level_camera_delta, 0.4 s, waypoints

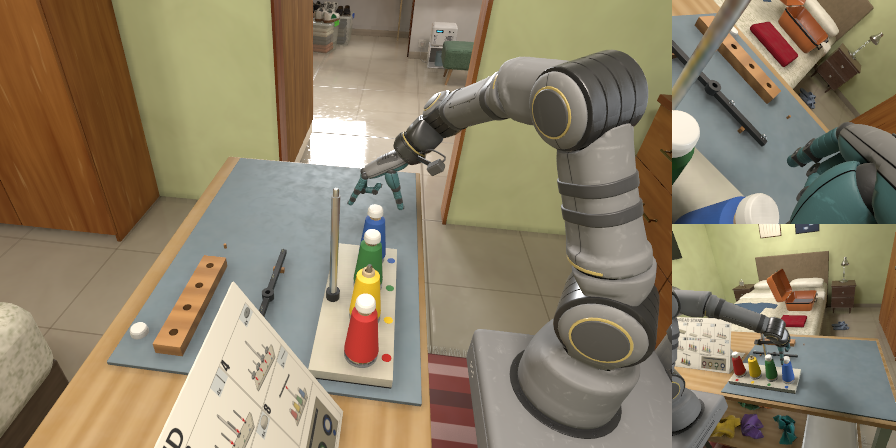R 91 483 732, 0 100 0, -99 0 13, 60, tips 12 -10 103, 13 89 104, 5 37 63. Base. Camera 662, 2 59 81, 100 -3 0

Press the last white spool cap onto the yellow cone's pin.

R459477482495510501474t501519501i500482501m500500499 B500499500
